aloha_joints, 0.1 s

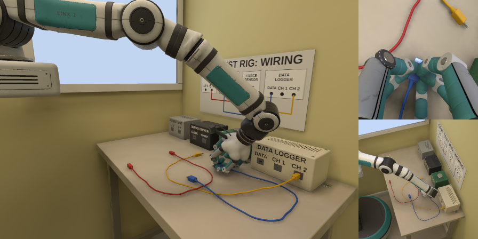R joints 35 86 45 -149 -77 147, 622 -241 20, -1 62 -78, 95 -23 -19, 9, tips 0 -13 140, 7 -3 138, 6 8 139, -4 15 141, -14 -12 142. Torso joints 794. Camera 100 -670 315, 61 77 -20, 79 -62 1
[0.613, 1.493, 0.779, -2.603, -1.341, 2.571, 0.06, 0.000, -0.013, 0.140, 0.007, -0.003, 0.138, 0.006, 0.008, 0.139, -0.004, 0.015, 0.141, -0.014, -0.012, 0.142, 0.794]

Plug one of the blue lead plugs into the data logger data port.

[0.612, 1.478, 0.799, -2.601, -1.336, 2.569, 0.00, 0.000, -0.002, 0.135, -0.005, 0.002, 0.131, -0.003, -0.005, 0.130, 0.005, -0.005, 0.128, 0.006, 0.004, 0.128, 0.794]
